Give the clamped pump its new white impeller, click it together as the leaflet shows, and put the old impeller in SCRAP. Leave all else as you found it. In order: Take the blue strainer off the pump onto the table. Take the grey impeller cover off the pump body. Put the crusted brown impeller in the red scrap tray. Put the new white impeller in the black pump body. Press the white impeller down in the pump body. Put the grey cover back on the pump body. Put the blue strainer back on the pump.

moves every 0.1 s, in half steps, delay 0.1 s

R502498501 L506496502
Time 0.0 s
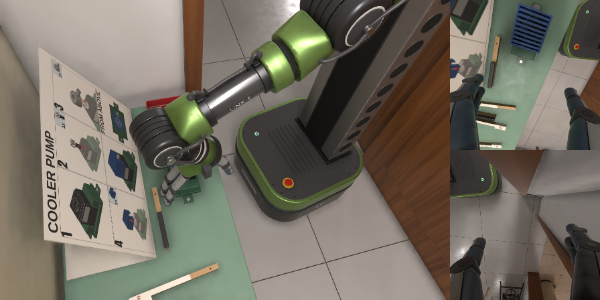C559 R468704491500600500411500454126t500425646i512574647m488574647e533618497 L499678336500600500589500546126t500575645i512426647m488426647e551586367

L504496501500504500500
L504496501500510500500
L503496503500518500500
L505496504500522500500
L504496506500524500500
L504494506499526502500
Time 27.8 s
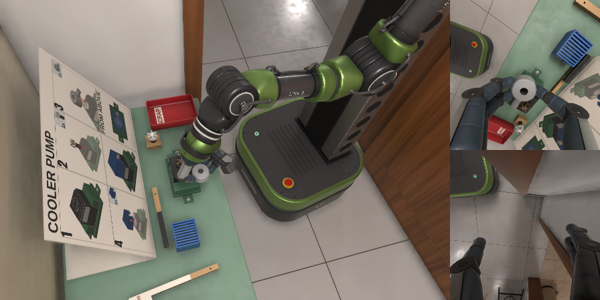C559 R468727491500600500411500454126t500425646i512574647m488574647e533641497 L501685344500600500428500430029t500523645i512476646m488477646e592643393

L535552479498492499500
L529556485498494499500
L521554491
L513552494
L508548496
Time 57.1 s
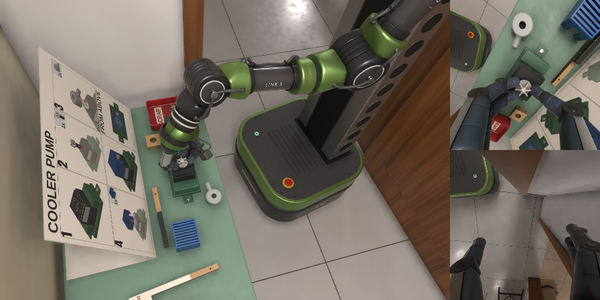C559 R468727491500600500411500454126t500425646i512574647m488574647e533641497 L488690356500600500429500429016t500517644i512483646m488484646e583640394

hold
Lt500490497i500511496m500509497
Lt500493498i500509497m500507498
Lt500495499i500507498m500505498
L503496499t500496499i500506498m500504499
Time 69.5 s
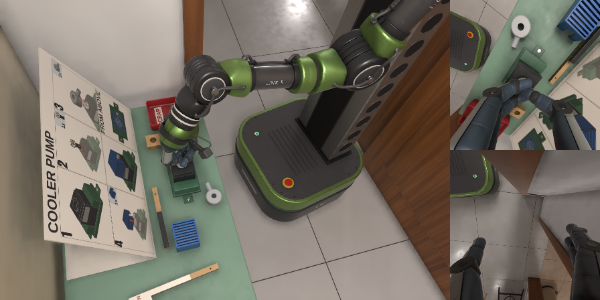C559 R468727491500600500411500454126t500425646i512574647m488574647e532641497 L488688355499600499429499429000t500500641i512502643m488502643e583640394

L504500501
L504496501
L504492501
L504488501
L504486501i500516491
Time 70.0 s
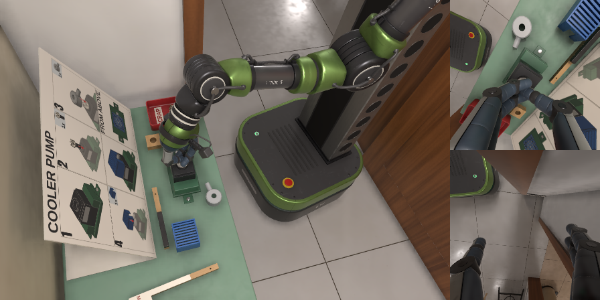C559 R468727491500600500411500454126t500425646i512574647m488574647e533641497 L488687355500600500429500429000t500500641i512502644m488501644e583640394

L504486501t500489493i500508495m500509495
L503488499t500501500i500498500m500498500
Lt500518504i500482502m500482502
L501496498t500523504i500480502m500477502
L502500501t500523504i500481502m500478502
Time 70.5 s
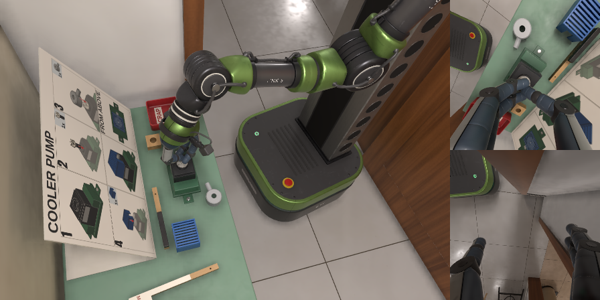C559 R469727491500600500411500454126t500425646i512574647m488574647e533641497 L488685355500600500429500429005t500512644i512490645m488489645e583640394

Li500486501
hold
hold
hold
L503504499
L503510499t500499500
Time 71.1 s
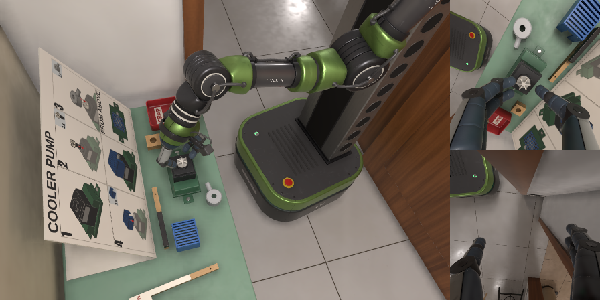C559 R468727491500600500411500454126t500425646i512574647m488574647e533641497 L488685355500600500429500429032t500525645i512476646m488476646e583640394

L503516499t500496499i500502500m500503500
L503518499t500499500i500501500m500501500
L502518501t500496499i500503500m500503500
L502516501t500501500i500500501m500500501
L502510501
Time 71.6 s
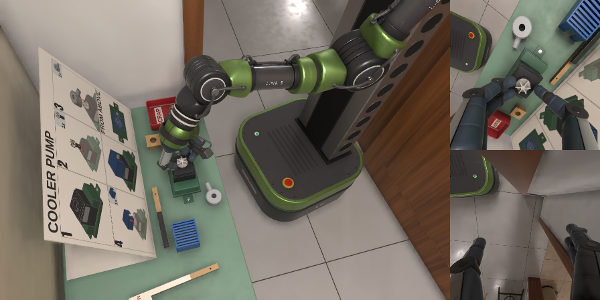C559 R468727491500600500411500454126t500425646i512574647m488574647e533641497 L488689355500600500429500429027t500523645i512478646m488478646e583640394

Lt500502501i500499500m500499500
hold
hold
Lt500495500i500505500m500505500
hold
Lt500494500m500505500
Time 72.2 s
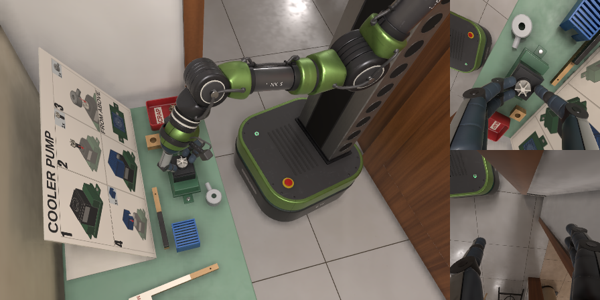C559 R468727491500600500411500454126t500425646i512574647m488574647e533641497 L488690355500600500429500429026t500522646i512479647m488479647e583640394

Lt500495500i500505500m500505500
Lt500499500i500501500m500501500
hold
Lt500500499
hold
hold
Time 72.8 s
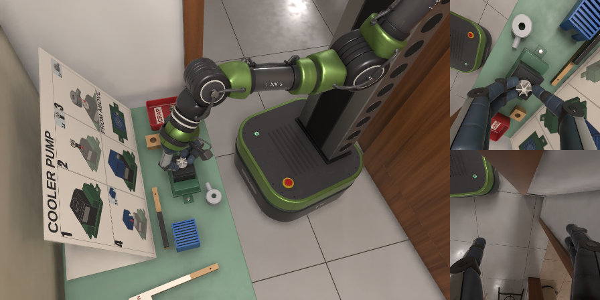C559 R468727491500600500411500454126t500425646i512574647m488574647e533641497 L488690355500600500429500429020t500519646i512482647m488482647e583640394

hold
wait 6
L503496499
hold
L503494499
hold
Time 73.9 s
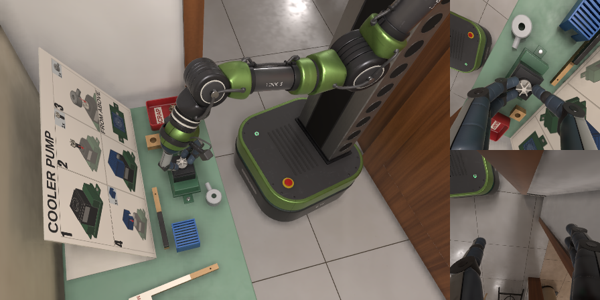C559 R468727491500600500411500454126t500425646i512574647m488574647e533641497 L488690355500600500429500429020t500520645i512482647m488482647e583640394

L502494501m500501499
hold
hold
hold
hold
hold
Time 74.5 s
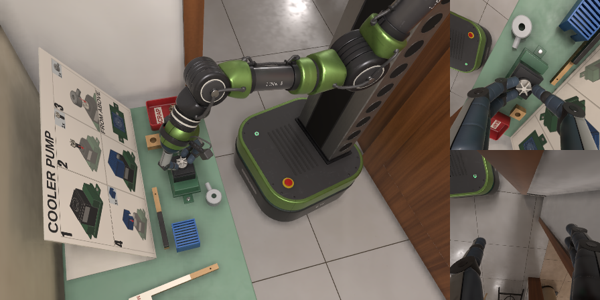C559 R468727491500600500411500454126t500425646i512574647m488574647e533641497 L488689355500600500429500429020t500520645i512482647m488482646e583640394

hold
hold
hold
L504500501
hold
L503500503
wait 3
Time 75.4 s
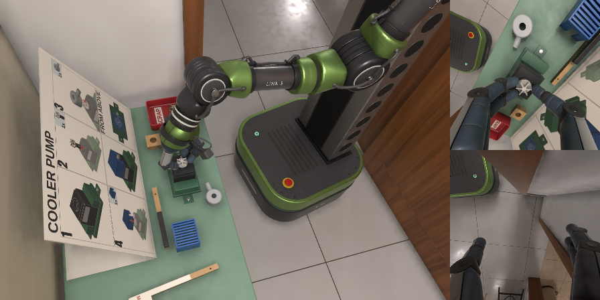C559 R468727491500600500411500454126t500425646i512574647m488574647e533641497 L488689356500600500429500429020t500520645i512482647m488482646e583640394

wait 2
Lt500501500i500499500m500499500
Lt500503500i500497500m500497500
Lt500504500i500496500m500496500
Lt500506500i500493500m500494500
Lt500505500m500495500
Lm500496500
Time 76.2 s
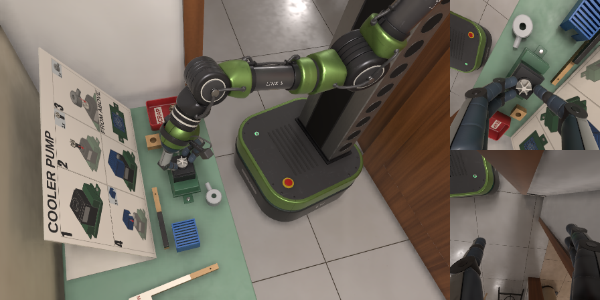C559 R468727491500600500411500454126t500425646i512574647m488574647e533641497 L488689356500600500429500429030t500524645i512477647m488477646e583640394

hold
hold
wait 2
L503484499t500502500i500498499m500498500
L503470499t500504500i500496499m500496500
L503466497i500496500
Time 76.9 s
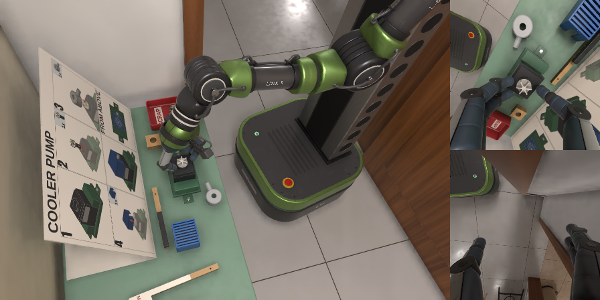C559 R468727491500600500411500454126t500425646i512574647m488574647e533641497 L488687355500600500429500429038t500528645i512473646m488473646e583640394

L507476494t500504500i500496500m500496500
L516490487500498500500
L528498476t500503500i500497500m500497500
L544504467500496500500
L557506461500496500500t500503500i500497500m500497500
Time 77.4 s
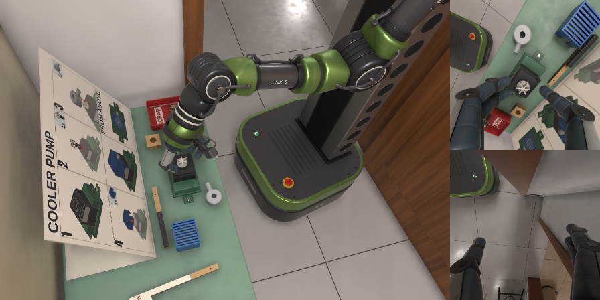C559 R468727491500600500411500454126t500425646i512574647m488574647e533641497 L492685352500600500430500428047t500533645i512468646m488468646e585641394

L560508458500496500500
L558510459t500502500i500498500m500498500
L548516462500498500500
L541524468t500501500i500499500m500499500
L532536476m500499500
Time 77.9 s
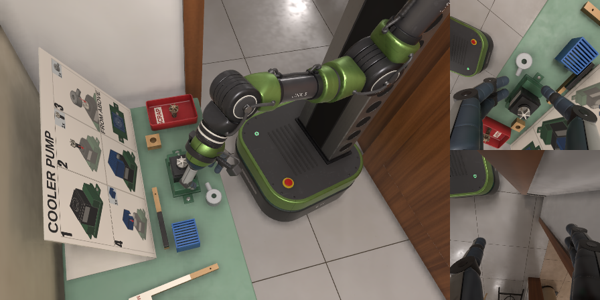C559 R469727491500600500411500454126t500425646i512574647m488574647e533641497 L503688344499600500432500427052t500535645i512466646m488466646e593643393

L528546481
L522552487
L517552489
L510550495
L507548498
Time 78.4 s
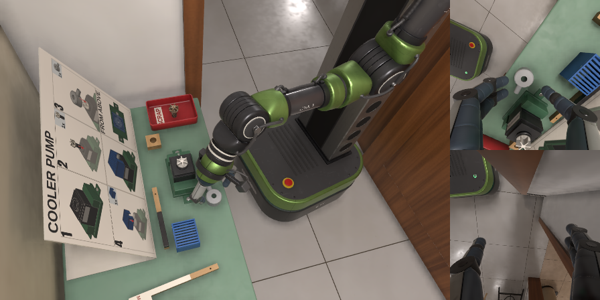C559 R469727491500600500411500454126t500425646i512574647m488574647e533641497 L507700340500600500432500427052t500536645i512466646m488466646e596644394

L504542500
L504538500
L503524499
hold
hold
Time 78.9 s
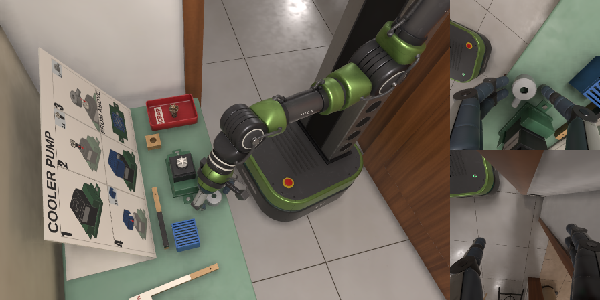C559 R468727491500600500411500454126t500425646i512574647m488574647e533641497 L508706340500600500432500427052t500536645i512466646m488466646e596644394

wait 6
L502498501t500497500i500503500m500503500
L502496501t500496500
Lt500486497i500510498m500510498
Lt500497500i500502500m500503500
Lt500487497i500511498m500511498
Lt500505501i500498501m500498501
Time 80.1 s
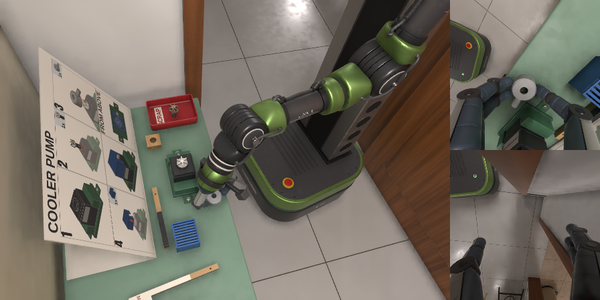C559 R468727491500600500411500454126t500425646i512574647m488574647e533641497 L508705340500600500432500427037t500526644i512472646m488473646e596644394

hold
Lt500508502i500496501
Lt500497501i500503501m500503501
Lt500490500i500510500m500510500
Lt500494499i500505499m500505499
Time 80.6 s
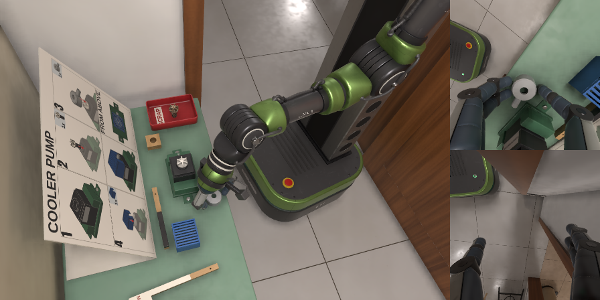C559 R468727491500600500411500454126t500425646i512574647m488574647e533641497 L508705340500600500432500427035t500527646i512474647m488474647e596644394

Lt500498500i500503500m500503500
Lt500494499i500505499m500504499
Lt500484495i500513497m500512497
Lt500475490i500520494m500519494
Lt500475489i500521493m500520493
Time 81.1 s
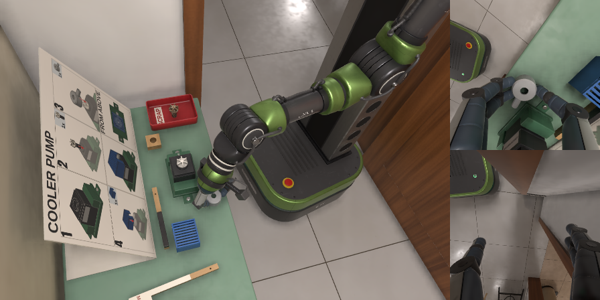C559 R468727491500600500411500454126t500425646i512574647m488574647e533641497 L508705340500600500432500427029t500523645i512476647m488477646e596644394

Lm500520493
Li500521492
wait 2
L503486499
L503472499
L503460499
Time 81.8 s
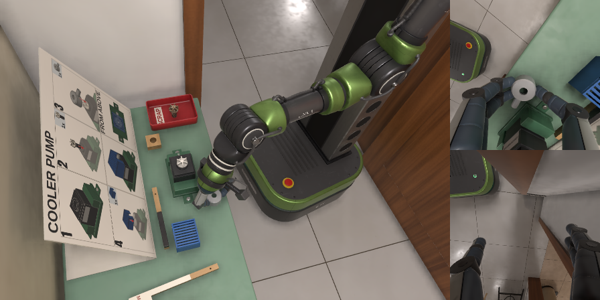C559 R468727491500600500411500454126t500425646i512574647m488574647e533641497 L508704340500600500432500427028t500522644i512476647m488477646e596644394

L502454501
L499450502
L497444501
L492438504500502500500
L490436505501504498500
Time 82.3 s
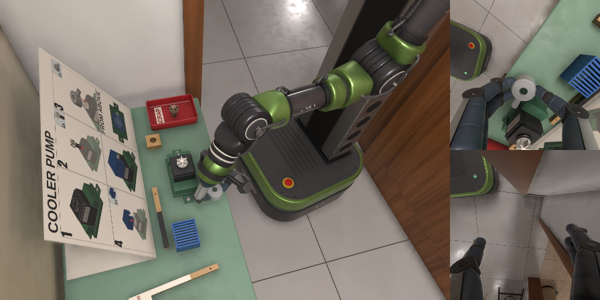C559 R469727491500600500411500454126t500425646i512574647m488574647e533641497 L507694340499600500432499427028t500522644i512476647m488477646e596644394

L488442510501506498500
L484452513500506500500
L478462520500508500500
L471470526500510500500
L464476534500510500500
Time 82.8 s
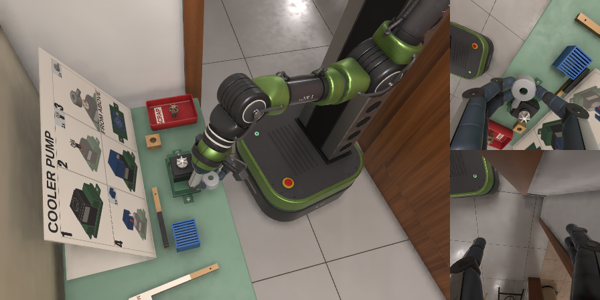C559 R468727491500600500411500454126t500425646i512574647m488574647e533641497 L504684343500600500429500430028t500522644i512476647m488477646e592643393

L460482540500512500500
L457486542500512500500
L458492540502512501500
L462498535502508501500
L465502532502508501500
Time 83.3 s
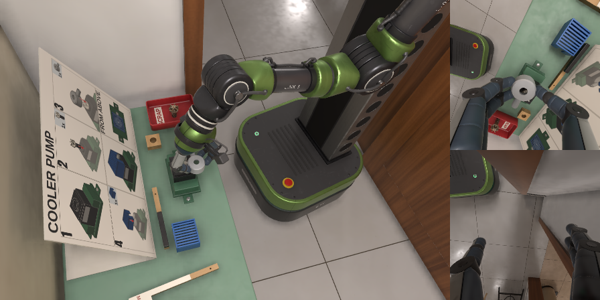C559 R468727491500600500411500454126t500425646i512574647m488574647e533641497 L494681351500600500423500436028t500522644i512476647m488477646e587641393

L469508525500506500500
L473510520499506502500
L483508513
hold
Lt500478491i500522492m500521492
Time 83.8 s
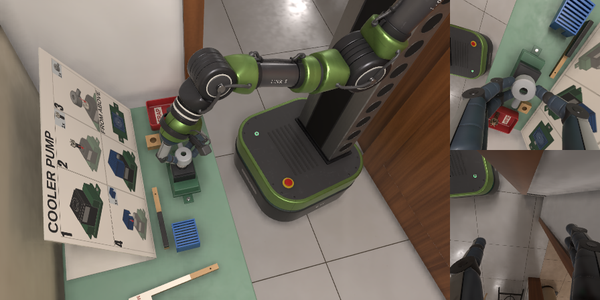C559 R468727491500600500411500454126t500425646i512574647m488574647e533641497 L488682356500600500420500439028t500522644i512476647m488477646e583640394

hold
hold
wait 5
L500502500501502498500
L500506500501504496500
L498510499504506495500
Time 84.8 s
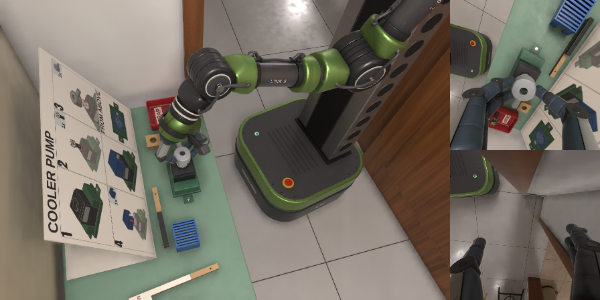C559 R468727491500600500411500454126t500425646i512574647m488574647e533641497 L488683356500600500420500440028t500523644i512476647m488478646e583640393

L499512497504506495500
L499512497
L501512498501502498500
L502510501
L504512501
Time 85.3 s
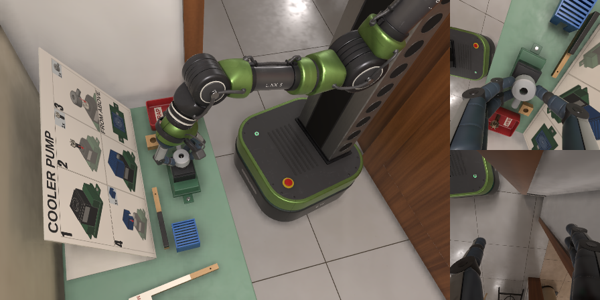C559 R468727491500600500411500454126t500425646i512574647m488574647e533641497 L488686355503600502418504442028t500523644i512476647m488478646e582639393

L504512501
L502512501
L500510500
L500508500
L502506501
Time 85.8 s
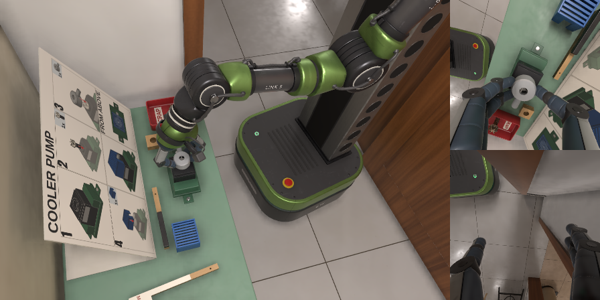C559 R469727491500600500411500454126t500425646i512574647m488574647e533641497 L487688356503600502418504442028t500523644i512476647m488478646e582640393

hold
hold
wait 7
L501500498
L503502499
hold
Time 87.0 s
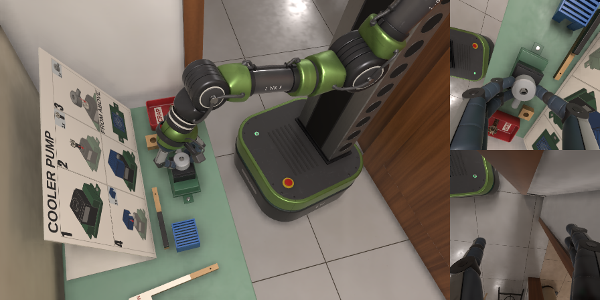C559 R468727491500600500411500454126t500425646i512574647m488574647e533641497 L487689356503600502418504442028t500523644i512476647m488478646e582640393

L504502501
L502502501
L502504501
L503504499
L504504500
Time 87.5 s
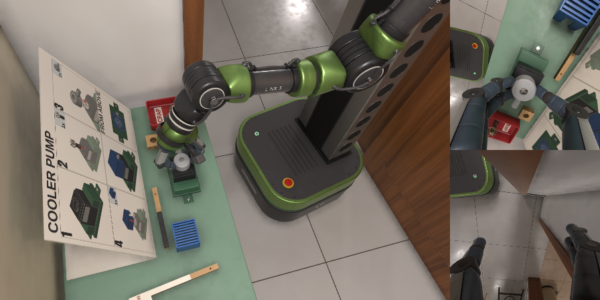C559 R469727491500600500411500454126t500425646i512574647m488574647e533641497 L488690356503600502418504442028t500523644i512476647m488478646e582640393

L504506500
hold
L504508500
hold
L503508499
L503508499500500500500t500478492
hold
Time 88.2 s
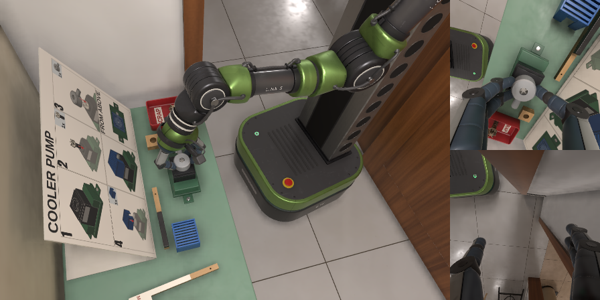C559 R469727491500600500411500454126t500425646i512574647m488574647e533641497 L488690356503600502418503443028t500522644i512476646m488478646e582640393

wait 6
L503504499
L503502499
L503498499
hold
L501496498
hold
hold
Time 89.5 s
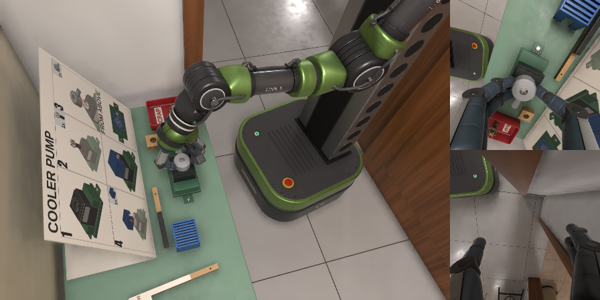C559 R469727491500600500411500454126t500425646i512574647m488574647e533641497 L488690356503600502418503443029t500523645i512476646m488477646e582640393

L501498498t500481494i500520493m500519494
Lt500487497i500515495m500514496
Lt500491498i500512496m500511496
Lt500494499i500509497m500508497
L501496498t500495499i500508498m500507498
Lt500496499i500506498m500506498
L503494499t500497500i500505499m500505499
L503492499t500498500m500504499
Li500504499
L501492498m500503499
L501492498t500498499
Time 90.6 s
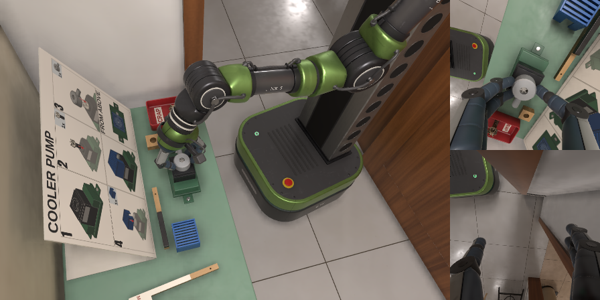C559 R468727491500600500411500454126t500425646i512574647m488574647e533641497 L488690356503600502418503443031t500525646i512475647m488476647e582640393

Li500503499
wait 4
Lm500503500
hold
Lt500499500
hold
Li500502500m500502499
Lt500499500i500501500m500500499
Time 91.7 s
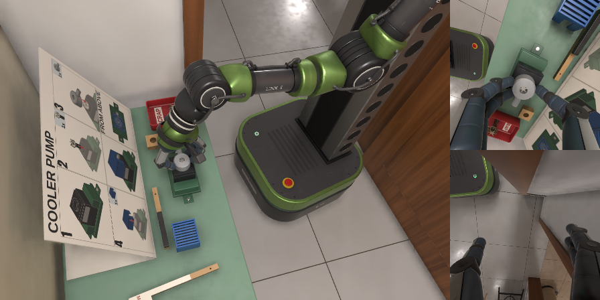C559 R468727491500600500411500454126t500425646i512574647m488574647e533641497 L488689355503600502418503442033t500525646i512474647m488475647e582640393

Lt500501500i500499500m500498500
Lt500503500i500497500m500497500
Lt500505500i500496500m500496500
Lt500508500i500493500m500493500
hold
Li500497500
Lt500502500
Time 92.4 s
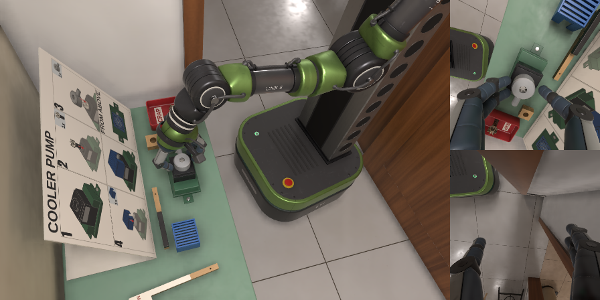C559 R468727491500600500411500454126t500425646i512574647m488574647e533641497 L488689355503600502418503442048t500533646i512467647m488468647e582640393

hold
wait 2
L504484501t500502500i500498500m500498500
L504470501t500504500i500497500m500497500
L502464501
L503470499t500503500i500497500m500497500
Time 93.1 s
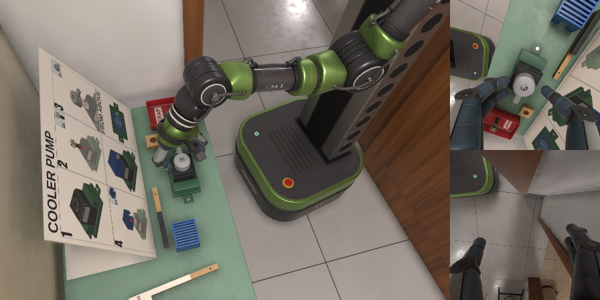C559 R468727491500600500411500454126t500425646i512574647m488574647e533641497 L488685356503600502418503442054t500536646i512465647m488465647e582640393

L501484496500498500500t500502500
L503492492500494500500t500503500i500497500m500497500
L502496488499488502500t500502500
L504498482499482502500t500502500i500497500m500498500
L506498477497476501500
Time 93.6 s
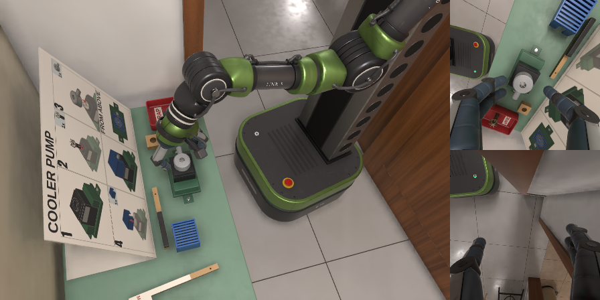C559 R468727491500600500411500454126t500425646i512574647m488574647e533641497 L488683354502600502422503438060t500539645i512462647m488462647e581639392

L507500470497472501500t500502500i500498500m500498500
L508500462497468501500
L508500456499464502500t500502500i500498500m500497500
L507498452499460502500t500502500
L506498449497456501500t500502500i500498500
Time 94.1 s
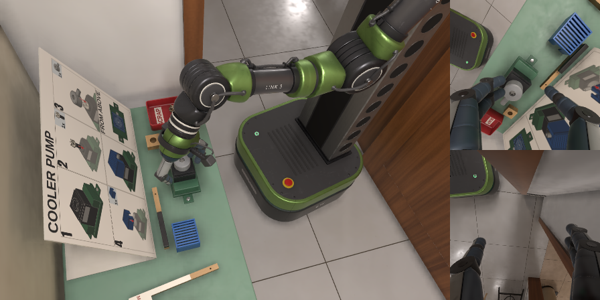C559 R468727491500600500411500454126t500425646i512574647m488574647e533641497 L489683346501600501439501421065t500542645i512460647m488459647e579638390

L506498449497454501500
L508498450497454501500t500502500i500498500m500498500
L509498452497456501500
L511498453498458499500t500502500i500498500
L508498454498460499500
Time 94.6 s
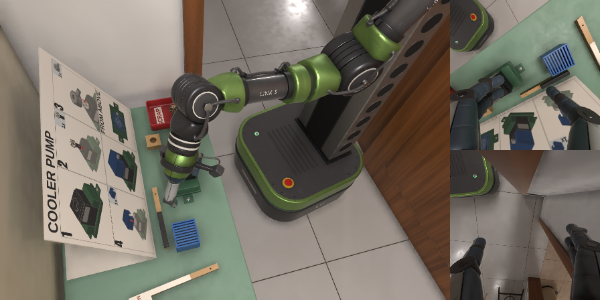C559 R468727491500600500411500454126t500425646i512574647m488574647e533641497 L490683335500600500468500405069t500544645i512458647m488457647e575635386

L508502454500460500500t500502500i500498500m500498500
L508506454500458500500
L509510452500456500500i500498500
L510514450498456499500t500501500
L509518452500458500500t500501500i500498500m500498500
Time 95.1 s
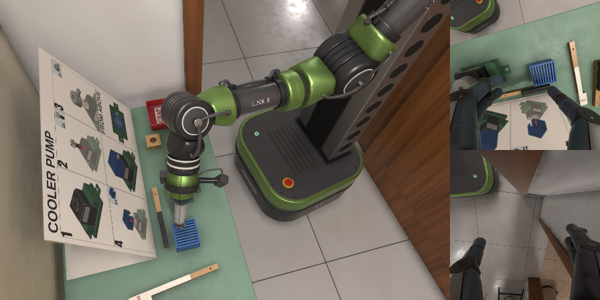C559 R468727491500600500411500454126t500425646i512574647m488574647e533641497 L492685325500600500500500400073t500546646i512456647m488456647e569631381

L508520454500462500500
L506522462500466500500t500501500
L505526470498474499500
L504526478498480499500
L506526485499488502500
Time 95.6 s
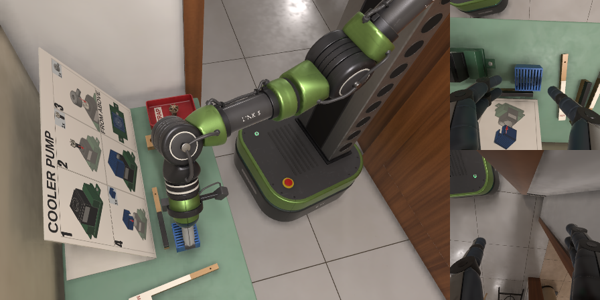C559 R468727491500600500411500454126t500425646i512574647m488574647e533641497 L492691316500600500523500403075t500547646i512454647m488454647e564625375

L505526493
L503530499
L499534502500500500500
L501538503
L502536501
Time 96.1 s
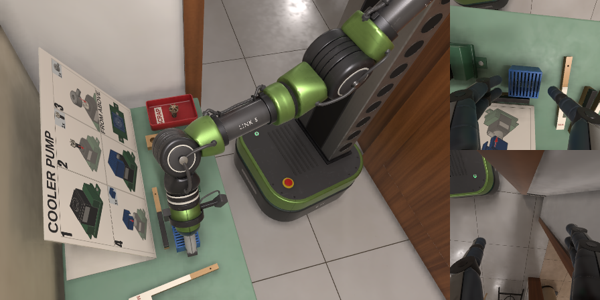C559 R469727491500600500411500454126t500425646i512574647m488574647e533641497 L493698315500600500526500403075t500547646i512454647m488454647e562623374

L504524501
hold
hold
L502498501
hold
hold
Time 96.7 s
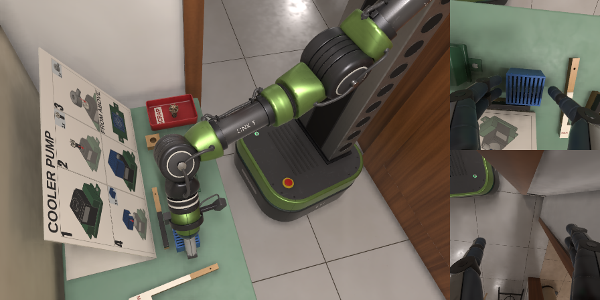C559 R469727491500600500411500454126t500425646i512574647m488574647e533641497 L493701315500600500526500403075t500547646i512454647m488454647e561622373

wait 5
Lt500497500i500503500m500502500
Lt500488500i500511500m500511500
hold
Lt500488500i500512500m500511500
Lt500499500i500502500m500503500
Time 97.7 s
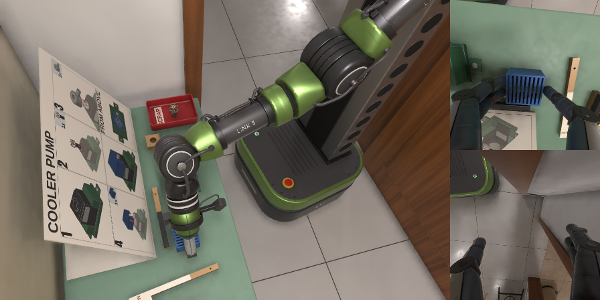C559 R468727491500600500411500454126t500425646i512574647m488574647e533641497 L493701315500600500526500403055t500536646i512464647m488464647e561622373

Lt500491498i500507498m500507498
Lt500481495i500514497m500514497
Lt500472491i500520495m500520495
Lt500474492
Lt500474492i500522495m500521495
Lm500522495
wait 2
L504482501
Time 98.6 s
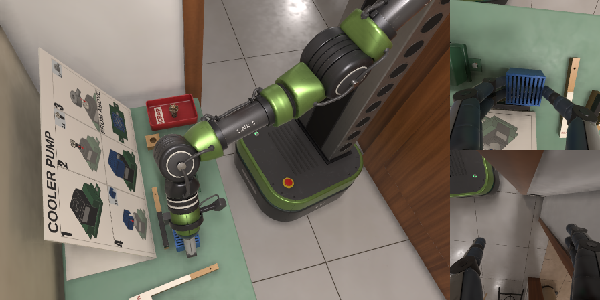C559 R468727491500600500411500454126t500425646i512574647m488574647e533641497 L493701315500600500526500403051t500534644i512465647m488465646e561622373

L504466501
L503452503
L504446506
L503442514
L502438524
